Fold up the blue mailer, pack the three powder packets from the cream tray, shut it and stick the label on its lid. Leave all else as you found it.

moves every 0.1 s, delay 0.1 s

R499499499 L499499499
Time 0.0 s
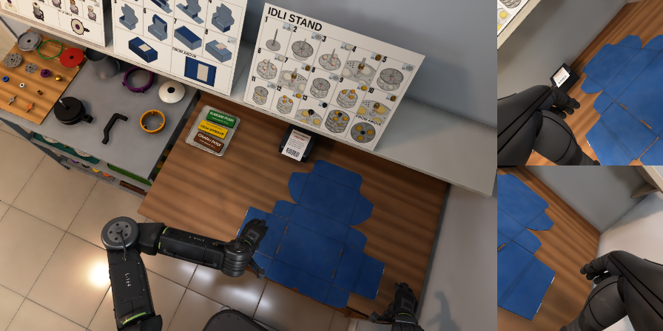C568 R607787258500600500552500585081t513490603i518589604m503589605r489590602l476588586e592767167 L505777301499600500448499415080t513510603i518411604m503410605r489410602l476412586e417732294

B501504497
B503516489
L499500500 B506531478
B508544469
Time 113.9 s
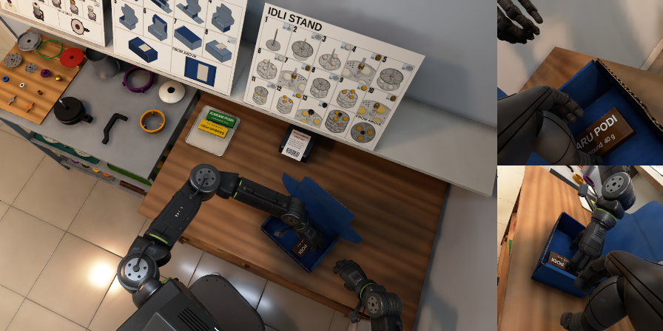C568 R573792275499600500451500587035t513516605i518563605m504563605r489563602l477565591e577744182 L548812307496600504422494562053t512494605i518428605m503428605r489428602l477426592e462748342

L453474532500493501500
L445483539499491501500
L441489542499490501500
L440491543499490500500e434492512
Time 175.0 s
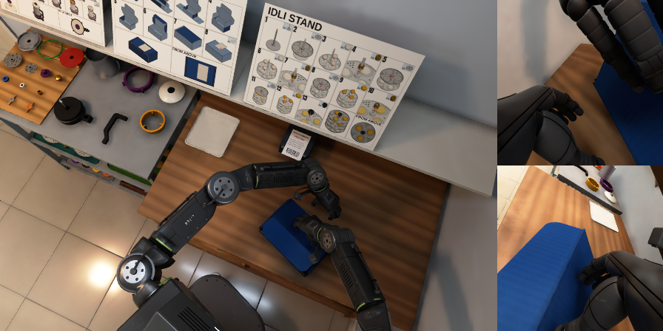C568 R545791308505598482443517580063t513501605i517577605m503578605r489578603l478577591e567714231 L563804330494600495423498564059t513496605i517425606m503424605r489424602l477422591e480744330

R495496497484515496500t500497500i501505500m500503500r500503500l499505498e489495516 L499518486496504504500
R494496496487518497500t500497500i501505500e492496511 L498521491
R494496496489519498500t500497500i501505500m500503500e493496508 L496522493
R494497496494520500500t500497500i501505500m500503500r500503500l500504498 L495519495
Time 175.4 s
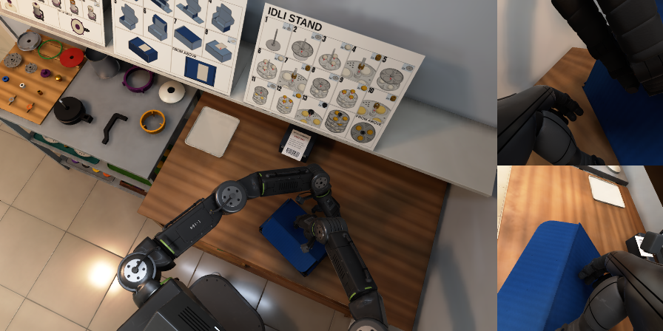C568 R544789307503594466459533585070t513498605i517582605m503580605r489581603l477580590e564712235 L563810326490599491426498567059t513496605i517425606m503424605r489424602l477422591e484749326

R494499495499521500500t500497500i501506499m500504500r500503500l500504498 L494515496
R494500493504521500500t500497500r500503500e502491489 L495509497
R495501492508520500500i500501500e504491485 L495505496
R494502491512519500500i500499500e505492483 L496502496
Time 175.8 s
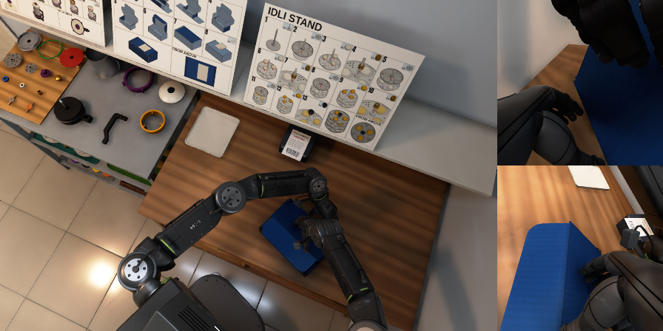C568 R542789305495594467480532593079t513494605i518587605m503584605r489584603l477583588e564709232 L562814325490599491426498567059t513496605i517425606m503424605r489424602l477422591e483751326

R493503492514518499500t500498499i500500501m500503500r500503500l499503498e503489483 L495501496
R492504492516517497500e499486487 L495500497
R491503493515515497500e496486491 L495499496
R492502495511510498500 L496499497
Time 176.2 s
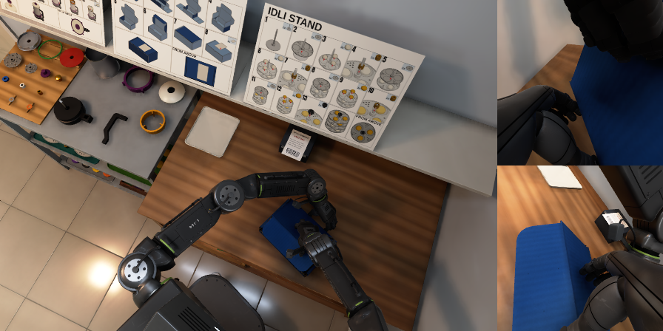C568 R540791303493599484500516599081t513493604i518587605m503587605r489587603l477583588e564704227 L561815324490599491426498567059t513496605i517425606m503424605r489424602l477422591e481750328

Rt500499500
Lt500497500i500501500m500501500
Lt500491500i500504500m500503500
Lt501485499i500507500m500504499
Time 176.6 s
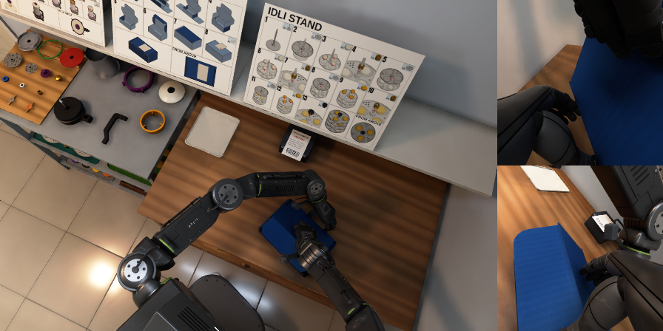C568 R539791303493599490504511599081t513492604i518587605m503587605r489587603l477583588e564702227 L561815324490599491426498567055t513494605i517426606m503425605r489424602l477422591e481750328

Lt501489499m500503500
Ri499499500 Lt500497500i500502500m500501500
Lt500505500i500498500m500499500
R498500500 L498499499t499507501i500497500m500498500
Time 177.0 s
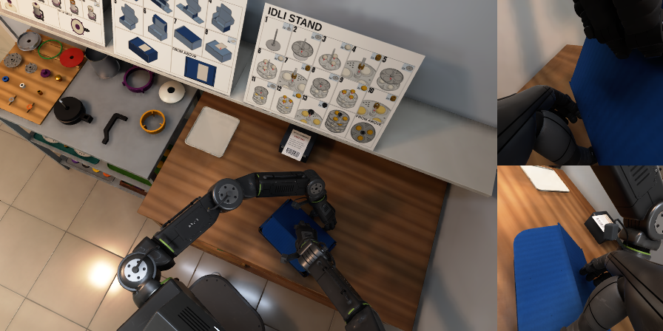C568 R539791303493599490505511599081t513492604i517587605m503587605r489587603l477584588e564702227 L561815324490599491426498567044t513485605i517430606m503428605r489424602l477422591e481750328

Lt500507500i500497500
Lt500505500i500497500m500498500
Ri501500500 Lt500504500
Lt500503500
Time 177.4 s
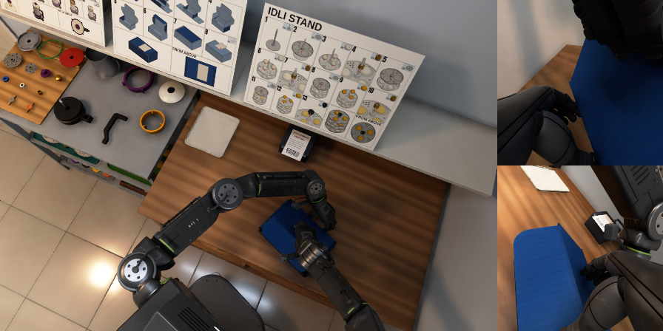C568 R539791303493599490505511599081t513492604i517587605m503587605r489587603l477584588e564702227 L560815324490599491426498567055t512493605i517427606m503425605r489424602l477422591e480750329

Rl500502499 Lt500503500
Li501499500
R498502498504499497500e505506498
R497505497510498492500t500501501i501498501m500497500r500498500l500499500e516521491
R496508496515496488500t500503501i500496502e523534486 Lt500501500
R497510496519495485500m500499500r500501500l500501500
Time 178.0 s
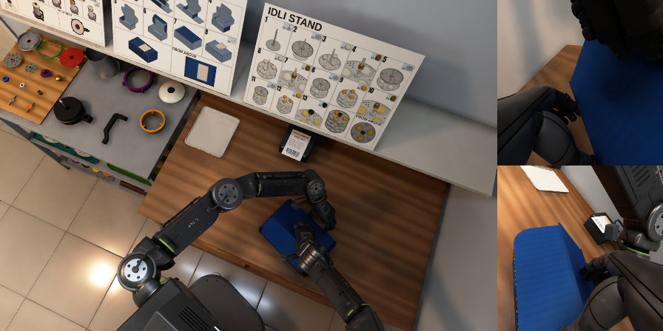C568 R538792303498600495504505600081t513491604i518586605m503586605r489586603l477585587e567707225 L560815324490599491426498567056t512495605i518426606m503425605r489424602l477422591e480750329

R498511497520493485500t500502501i500498501r500497500l500499501 Li500499500
R498511498520492485500t499507502i500496501m500499500
R498509499516493488500t499513502i500494501m500497500
Rt499516502i500493501m500496500
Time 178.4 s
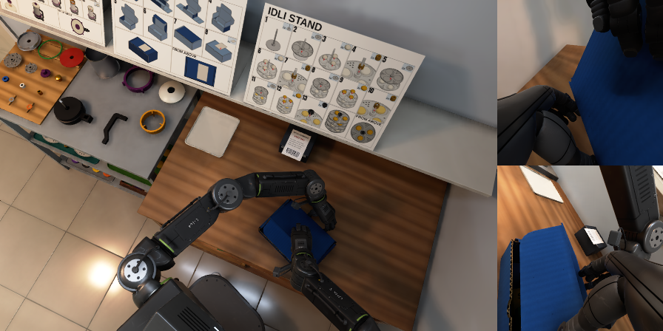C568 R538795303514598516495484599077t514494605i518582606m503585605r489583603l477584588e574720220 L560815324490599491426498567057t512495605i517425606m503425605r489424602l477422591e480750329

Rt499514502m500496500r500496500l500497501
Rt499505501i500497500m500498500r500495500l500496502
R500501500501500499500t498501500
Ri500497500r500497500l500497501
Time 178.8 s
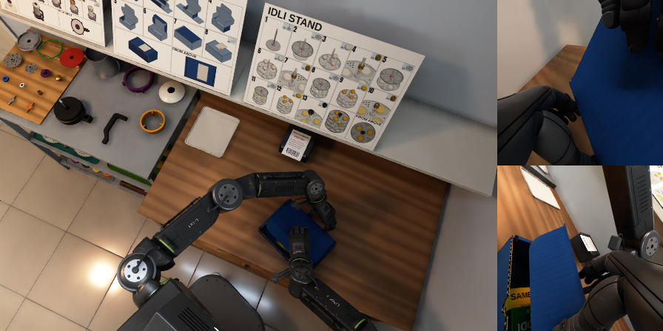C568 R538796303517596522492479597068t514500606i517580606m503581605r489579603l477580590e575723219 L560815324490599491426498567057t512495605i517425606m503425605r489424602l477422591e480750329

Rt498503500
hold
R499502499501500499500t498504500m500499500
R497507497504500497500
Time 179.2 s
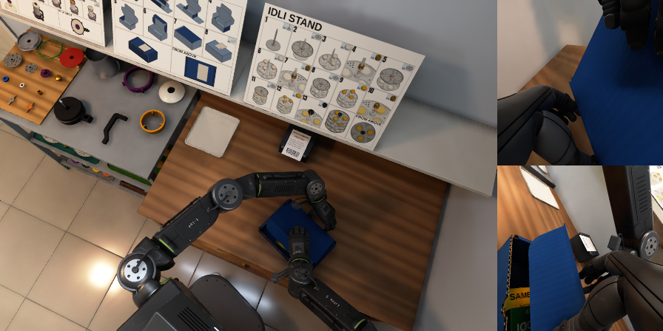C568 R538796303518596523492478597068t514500606i517580606m503581605r489577603l477578590e575723219 L560815324490599491426498567058t512495605i517425606m503425605r489424602l477422591e480750329

R494512494507500494500t498502500i501498500
R492516493510500492500t498500500i501499500m500501500
R492517493510500490500t498499500e503531504
R492518494509500490500t498498500i501499500e501529507
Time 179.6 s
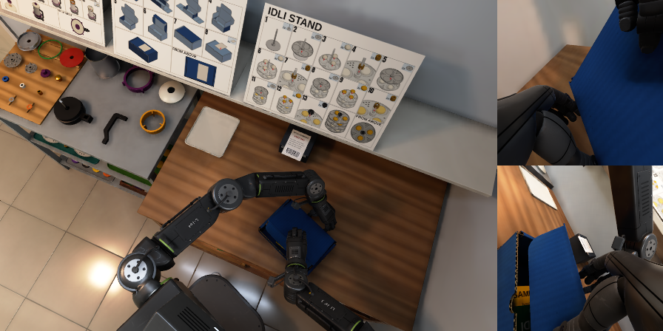C568 R537800301525592531491470595069t514499605i517580606m503581605r489577603l477578590e576732219 L560815324490599491426498567058t512496605i517425606m503425605r489424602l477422591e480750329

R493517495507500491500i501500500e499526508
R495513496505500494500e499518506
hold
Rt498502500i500499500
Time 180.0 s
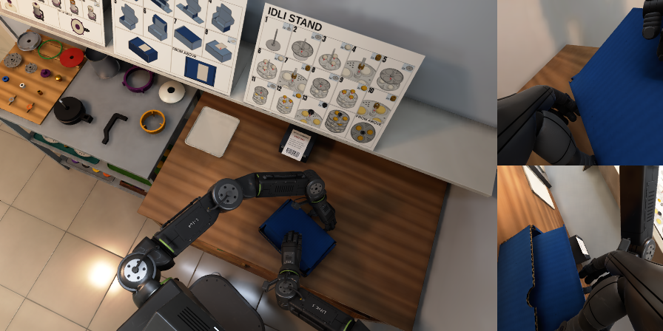C568 R536804300532587537489465593072t514497605i517581605m503581605r489577603l477578590e576738221 L560815324490599491426498567058t512495605i517425606m503425605r489424602l477422591e481750329

R499501500500499499500t498504500i500498500
Ri500497500m500499500
R499500500r500499500l501498501
R499499499496500503500t498502500i501498501m500501500r500500499l500499501
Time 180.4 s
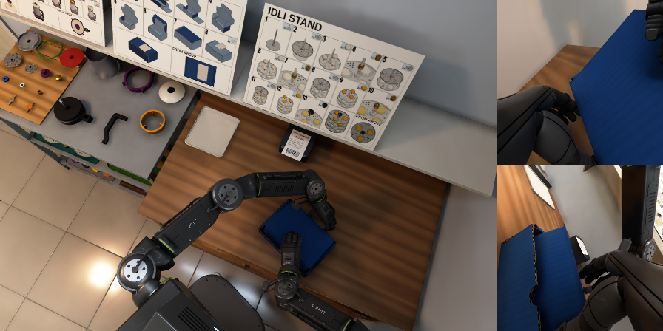C568 R536805300533587537488465593071t514497605i517581605m503580605r489577603l477578590e576738221 L560815324490599491426498567058t512496605i517425606m503425605r489424602l477422591e481750328

R499498497490501508500t498501500i501500501m500501500r500502500l500501500
R499498496485502512500t498495499i501505500m500506500r500509500l499509496
R498499495483504515500t498492498i501505499m500509500r500513500l500511495
R496504494484505515500i501506499e496480505 L499494500
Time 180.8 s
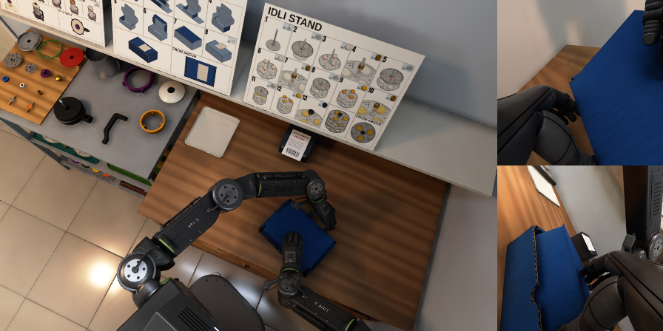C568 R535804299523594525493476597080t513494604i517587605m503586605r489584603l476584588e576733221 L560815324490599491426498567058t512496605i517425606m503425605r489424602l477422591e481750328

R495509494487506513500i501504499m500504500 L499486501
R495511495491505509500 L495480506502498498500
R495510497495504506500i502499500 L488480513505496495500t500502500m500499501
R496509498 L481482518507494493500
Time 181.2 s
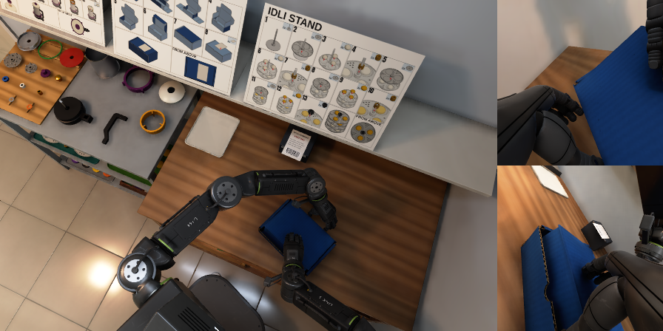C568 R534807297512598513501487599081t512490603i517592603m503591605r489590602l477587586e575730222 L560810325492599493425498566058t512496605i518425606m503425605r489424602l477422591e478746332

R497508499498502501500 L478483521508493492500m500499500
R498507499i501498500m500498500 L477482522508492491500
R498507499499501501500i500498501 L477483521508492491500
R498506499i500498501m501497501 L478486520507490490500
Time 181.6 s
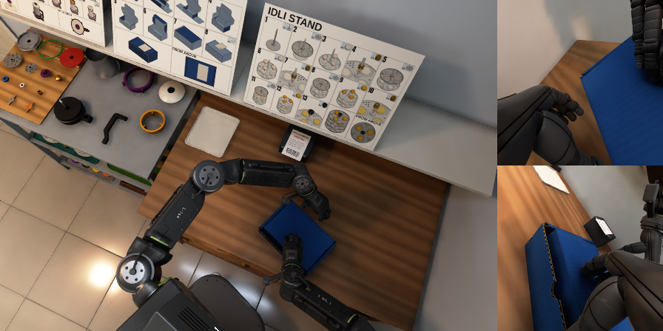C568 R533810297511599511503488599081t512489603i519590603m503591605r489590602l477587586e575732223 L553805333501600503419500559060t512497605i518425606m503424605r489424602l477422591e465739341

Ri500496502m501497501 L479490518505487489500i500499500m500501500
R499503499i500495502 L481493517503484487500r500502500l500502501
Ri500494502m502496501 L482495515502482486500t501495500i500502500m500502500
R499501499i499494501 L483496514501480486500t500499500i500501500e477474505
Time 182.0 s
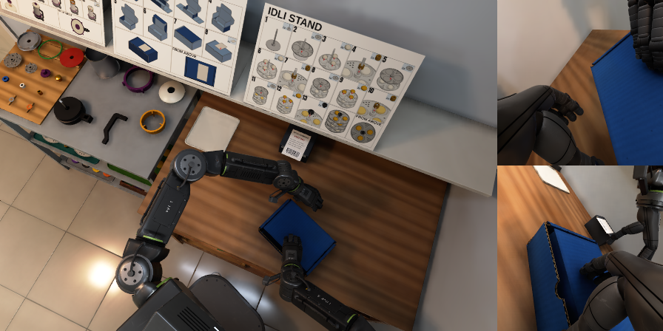C568 R533811297511599511504488599081t512489603i518587605m503591605r489590602l477587586e575733223 L547802339514599509411508545059t512497605i518425606m503425605r489425602l477424591e452733346

L484497513501480485500t500497500r500503500e490460497
L485497511500482486500t500493500i500503500m500503500l500502500e505450488
Ri500497500 L486496510500485487500t500498500e507459488
Ri500496501 L487496510500486489500t500496500i500502500m500502500e500478494
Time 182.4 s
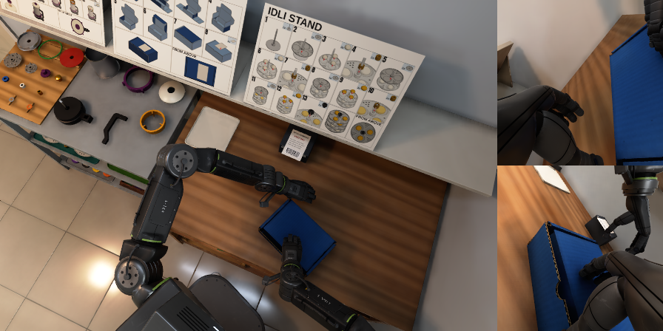C568 R533811297511599511504488599081t512489603i517584605m504589605r489590602l477587586e575733223 L543801343527595514406523526051t513491605i518428606m503428605r489428602l477426592e451719344

L487497512501485490500t500501500i500499500e490496502
Ri500495501m499498500 L486499514501483489500t500502500i500501500e485505506
Ri500494502 L485499516501481488500t500501500i500499500r500503500l500502500e484508507
Ri500494502 L484499515501480486500t500495500i500502500m500501500e483513508
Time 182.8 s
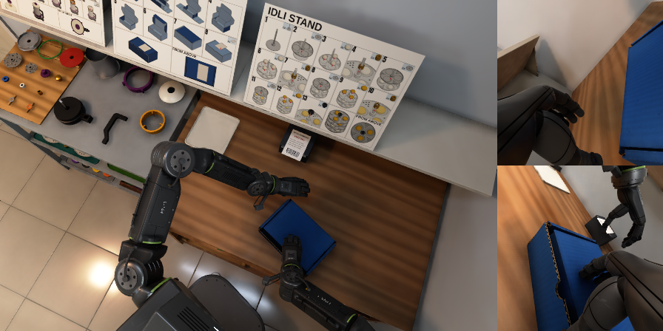C568 R533811297511599511504488599081t512489603i517582606m504588606r489590602l477587586e575733223 L539801348536591520407535509051t512492605i518428606m503428605r489428602l477427592e447718345

Rm500501500 L484499515501479485500t500499500i500501500m500502500r500501500e481517509
Ri500495501m500502500 L484499514501480485500t500498500i500501500r500501500e476526511
Ri500496500 L484499515501480485500t500494499i500504500m500504500r500502500l500503500e474532511
Ri500497500 L484499515501480485500t500499500e473537510
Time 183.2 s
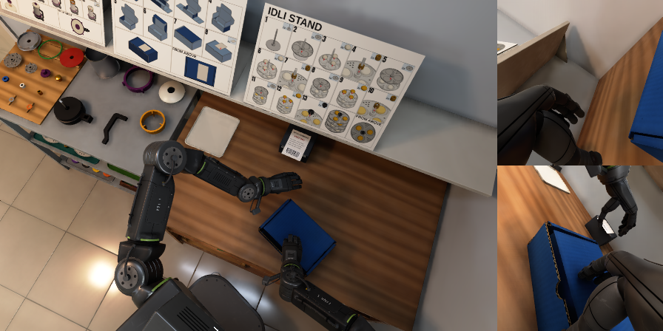C568 R533811297511599511504488599081t512489603i517581606m504589606r489590602l477587586e575733223 L535800353545584530414550489046t512489605i518429606m504430605r490431602l477429592e439725348

Ri500498500 L484498515501480485500l500502500e473542508
L484497514501480485500t500502500e475543506
Re500498501 L485497514501480485500t500499500r500503500l500502500e477544503
L485498515501480485500t500494499i500503499m500502499e481541501
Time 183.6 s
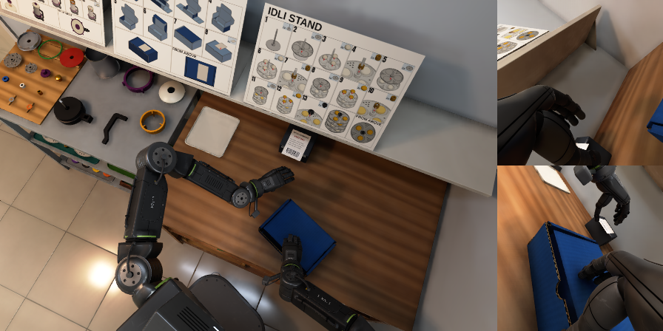C568 R533811297511599511504488599081t512489603i517581606m504589606r489590602l477587586e575733223 L530799359550576542428563471043t512488605i518433606m504433605r490432603l477431592e431738350

L485499515501480485500t500498500i500503500m500502500e487538499
L485499514501480485500t500496500i500503500e491538497
L488501515501481485500t500500501r500502500l500502500e495539495
L493506517501483487500t500498500i500502500e500538494
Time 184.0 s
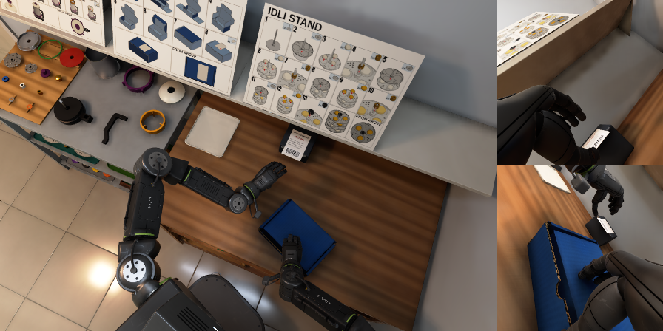C568 R533811297511599511504488599081t512489603i517581606m504589606r489590602l477587586e575733223 L525799364551567554447574457036t513484605i518436606m504435605r490435603l477433592e426750350

L501515523501488490500t500501500i500501500m500502500e507532494
L509525529501493494500
L512526527t500501500
L509518517
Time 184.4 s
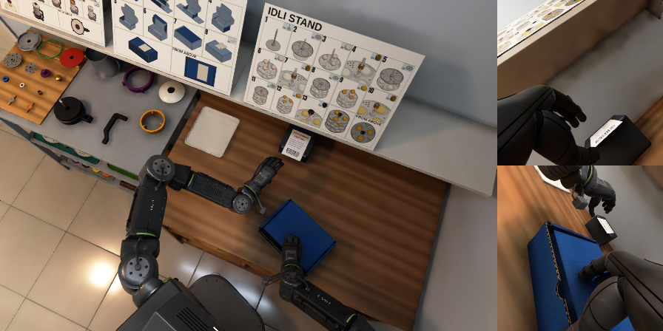C568 R533811297511599511504488599081t512489603i517581606m504589606r489590602l477587586e575733223 L526805373550563560459578453035t512485605i518437606m504436605r490436603l477435592e429759348

L504508507
L501502501
hold
hold
hold
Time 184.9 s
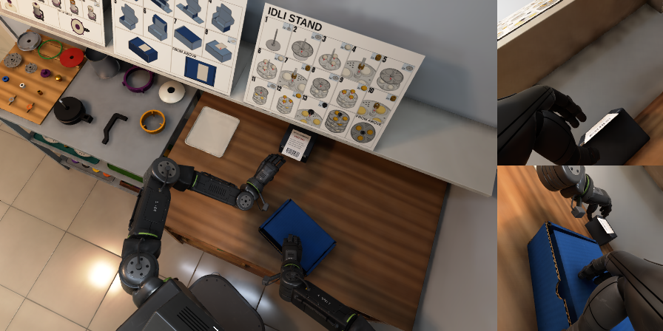C568 R533811297511599511504488599081t512489603i517581606m504589606r489590602l477587586e575733223 L528807375550562560459578453035t512485605i518437606m504437605r490436603l477435592e431760347

Ri501499500
L501499499
hold
Ri500498501 L501499499
Ri500497501
Ri500498501
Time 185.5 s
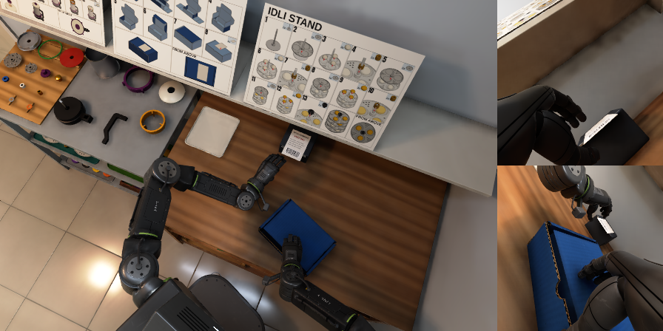C568 R533811297511599511504488599081t512489603i518580607m504589606r489590602l477587586e575733223 L528807375550562560459578453035t512485605i518437606m504437605r490436603l477435592e431760347

Ri500498500
Ri500499500
hold
Ri500500499
Ri500500499
Ri500501500
Ri500497501
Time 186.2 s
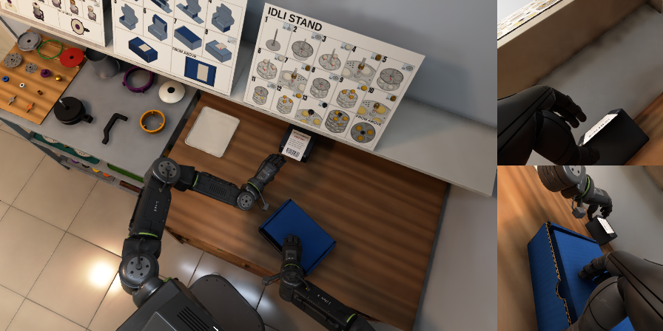C568 R533811297511599511504488599081t512489603i517581605m504589606r489590602l477587586e575733223 L528807375550562560459578453035t512485605i518437606m504437605r490436603l477435592e431760347

Ri500496502
Ri500498501
hold
hold
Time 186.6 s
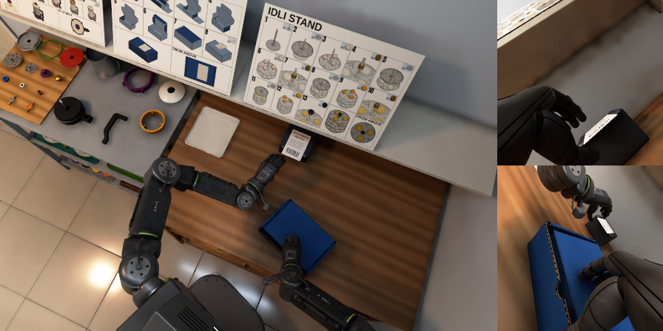C568 R533811297511599511504488599081t512489603i517580607m504589606r489590602l477587586e575733223 L528807375550562560459578453035t512485605i518437606m504437605r490436603l477435592e431760347

Ri500500499
Ri500501499
Ri500502499
Ri500501500
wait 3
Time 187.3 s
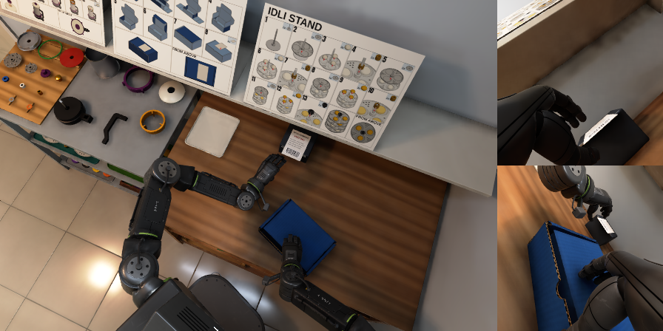C568 R533811297511599511504488599081t512489603i517581606m504589606r489590602l477587586e575733223 L528807375550562560459578453035t512485605i518437606m504437605r490436603l477435592e431760347

hold
hold
hold
hold
Ri500499500
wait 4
Ri500499501
Ri500498501
Ri500499500
hold
Ri500500499
